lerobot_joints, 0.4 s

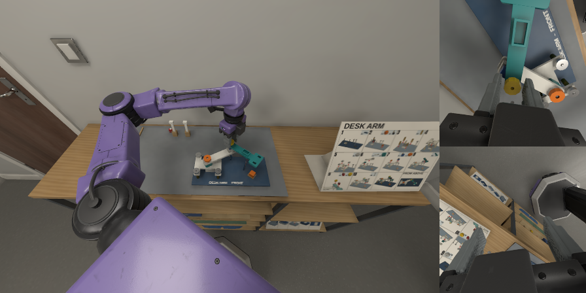R joints 160 73 46 116 68 132 -93, 391 -335 301, 0 0 -100, -99 11 0, 94. L joints 95 58 92 113 -46 -116 -5, 461 219 158, 0 0 -100, -99 16 0, 35. Torso joints 705. Base. Head 34 52. Camera 113 42 615, 52 34 -78, 56 -83 0
{"right_j1.pos": 160.4, "right_j2.pos": 72.8, "right_j3.pos": 45.9, "right_j4.pos": 116.1, "right_j5.pos": 68.2, "right_j6.pos": 131.8, "right_j7.pos": -93.0, "right_grip.pos": 100, "left_j1.pos": 95.1, "left_j2.pos": 58.0, "left_j3.pos": 91.6, "left_j4.pos": 113.2, "left_j5.pos": -46.5, "left_j6.pos": -116.0, "left_j7.pos": -5.3, "left_grip.pos": 37, "t1.pos": 705.4, "forward.pos": 0.0, "left.pos": 0.0, "turn_left.pos": 0.0, "pan.pos": 33.8, "tilt.pos": 51.6}

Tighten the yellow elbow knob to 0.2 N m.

{"right_j1.pos": 160.2, "right_j2.pos": 73.0, "right_j3.pos": 45.8, "right_j4.pos": 116.3, "right_j5.pos": 68.2, "right_j6.pos": 131.5, "right_j7.pos": -92.8, "right_grip.pos": 100, "left_j1.pos": 102.7, "left_j2.pos": 57.8, "left_j3.pos": 82.7, "left_j4.pos": 113.2, "left_j5.pos": -46.6, "left_j6.pos": -110.4, "left_j7.pos": 51.4, "left_grip.pos": 37, "t1.pos": 707.9, "forward.pos": 0.0, "left.pos": 0.0, "turn_left.pos": 0.0, "pan.pos": 33.7, "tilt.pos": 51.6}
